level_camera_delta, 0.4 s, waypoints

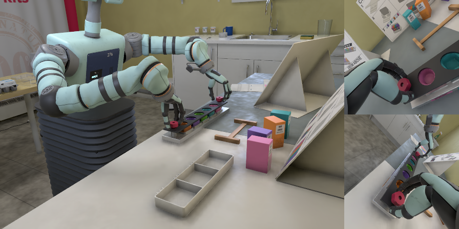R -12 327 836, 0 100 -1, 62 1 78, 31, tips 12 18 105, 20 61 105, 5 61 105. L 168 327 1089, -1 100 0, -92 -1 40, 31, tips 13 -18 104, 20 -61 105, 5 -62 105. Base. Camera 384, -2 33 94, 100 5 0

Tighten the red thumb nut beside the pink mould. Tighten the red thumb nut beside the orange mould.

R501500500501430500499t500501500i500499500m500499500 L501499498501430499500t500499500i500500500m500500500 B500500500
